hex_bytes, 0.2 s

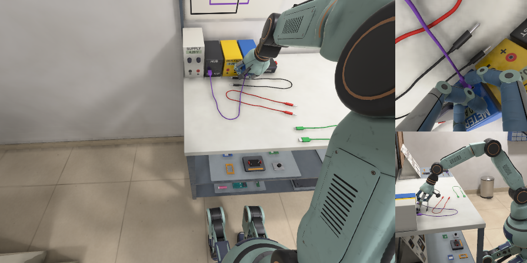R 208 428 567, -5 90 44, -26 -44 86, 20, tips 0 28 101, 13 7 130, -10 1 126. Base. Camera 451, 0 84 55, 100 0 0

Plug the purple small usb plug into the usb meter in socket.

80C7EC7F6800800800F73800800800800800800800800800800800800
